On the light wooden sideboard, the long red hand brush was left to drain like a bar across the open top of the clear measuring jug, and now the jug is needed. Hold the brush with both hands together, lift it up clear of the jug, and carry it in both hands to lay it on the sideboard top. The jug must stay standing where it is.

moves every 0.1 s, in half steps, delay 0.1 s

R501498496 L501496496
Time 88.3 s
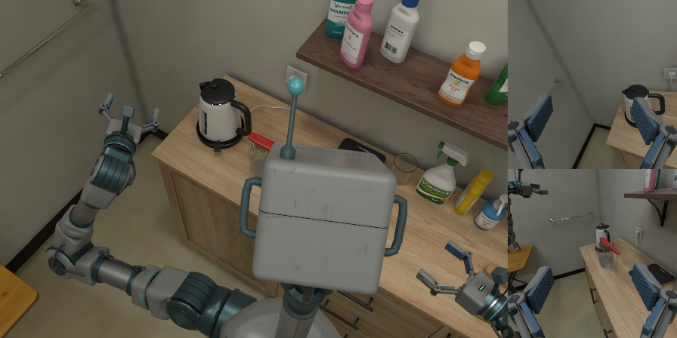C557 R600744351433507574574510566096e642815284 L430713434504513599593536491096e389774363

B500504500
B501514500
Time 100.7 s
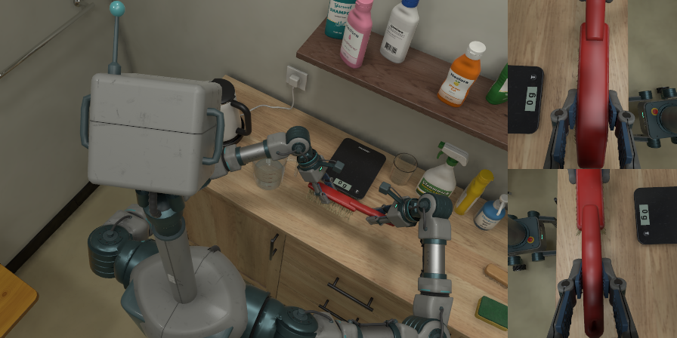C557 R591815408452583529553500585021e603791317 L560815430548582469447499415034e457790431

R508604491 L506602485
R502590497 L500588490
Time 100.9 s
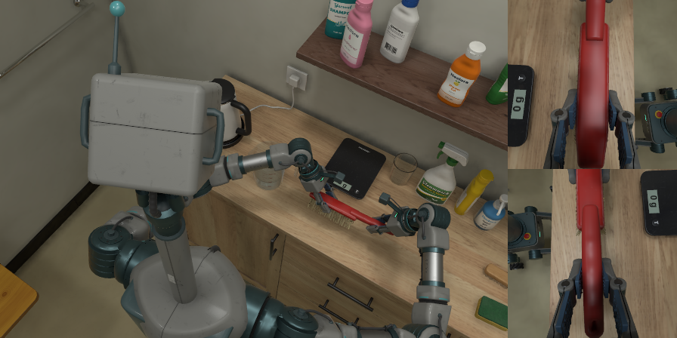C557 R593827407452583529552500585021e602794314 L561827428548582469447499415034e457795429

R500576500 L497572493
R497554501 L496550495
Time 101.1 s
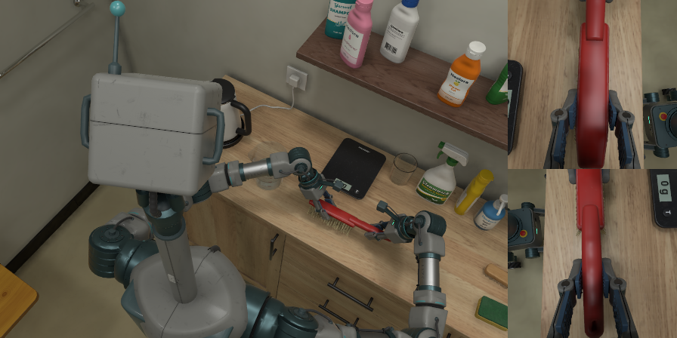C557 R593835407452583529552500585021e601796314 L562835428548582469447499415034e457798427

R497536501 L495534494
R496520502 L493518495
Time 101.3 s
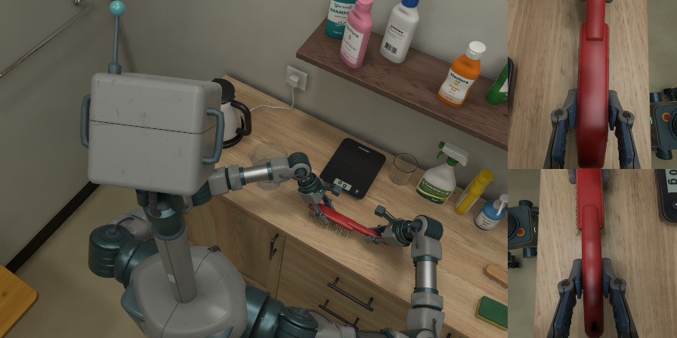C557 R593839407452583529552500585021e600798313 L562840428548582469447499415034e457800426

R496510502 L495508497
L495502497
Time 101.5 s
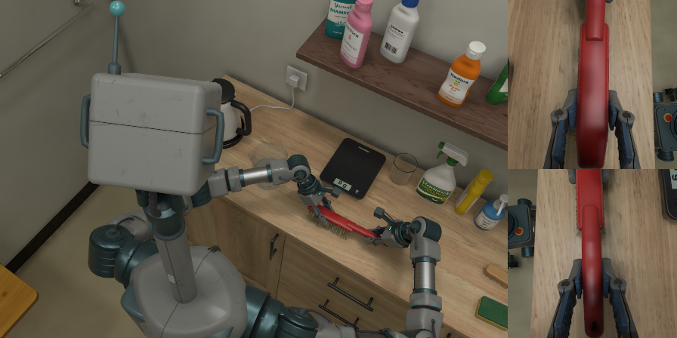C557 R593841407452583529552500585021e600798313 L562841428548582470447499415034e457800426

hold
R499500502
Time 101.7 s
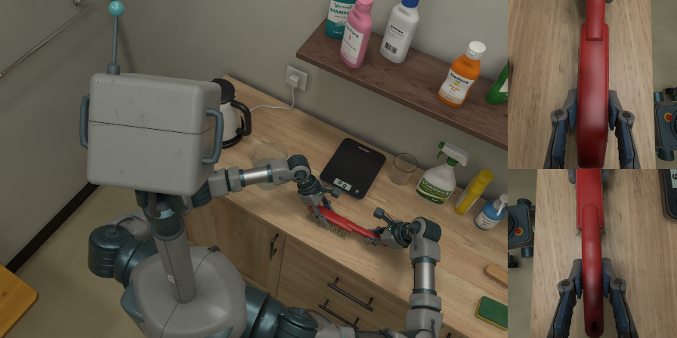C557 R593841407452583529552500585021e600798313 L562841428548582470447499415034e457800426

hold
R498496499500500500500 L498496499500500500500
hold
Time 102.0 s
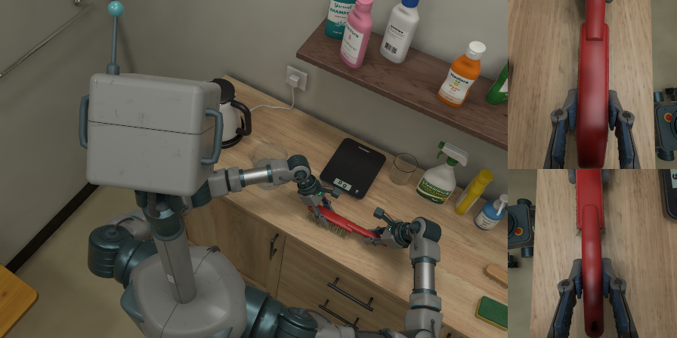C557 R593841407452583529552500585021e600798313 L562841428548582470447499415034e457800426

hold
hold
